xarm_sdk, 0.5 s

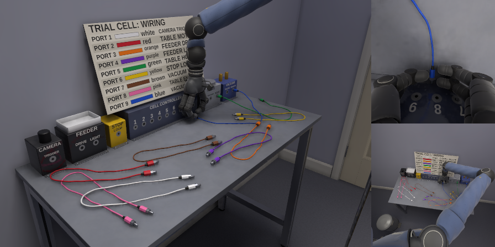R 711 -551 15, 0 0 -100, 34 94 0, 16, tips 0 -20 158, 15 19 160, -15 19 160. Camera 329 552 505, 33 -85 -41, -93 -36 0
arm.set_servo_cartesian([710.9, -551.3, 14.9, -179.8, 0.1, 159.9])
arm.set_gripper_position(90)
arm.move_thumb(0.0, -20.1, 158.3)
arm.move_index(15.2, 18.6, 159.7)
arm.move_middle(-15.2, 18.6, 159.6)

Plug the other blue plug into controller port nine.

arm.set_servo_cartesian([710.5, -551.1, 3.7, -179.9, 0.3, 160.0])
arm.set_gripper_position(89)
arm.move_thumb(0.0, -20.7, 158.6)
arm.move_index(15.2, 18.4, 159.8)
arm.move_middle(-15.2, 18.5, 159.7)
